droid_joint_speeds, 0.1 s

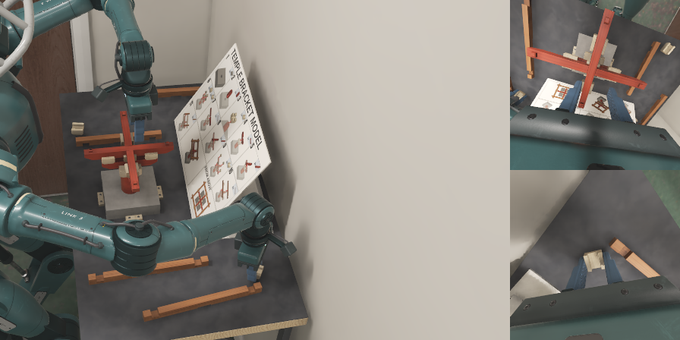R joints 89 33 -107 61 -87 71 61, 605 -281 857, 9 -6 -99, -54 -84 0, 30. L joints 107 18 -87 104 -72 94 90, 373 10 1065, -1 0 -100, -6 100 0, 47. Torso joints 380. Base. Camera 233 -1152 2200, 24 64 -73, 96 -24 11

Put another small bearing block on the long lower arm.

[0.00, 0.00, 0.00, -0.01, 0.00, 0.00, -0.01, 0.78, 0.04, 0.64, 0.02, 0.28, 0.18, 0.14, 0.30, 0.57, 0.000, 0.000, 0.000, 0.00]
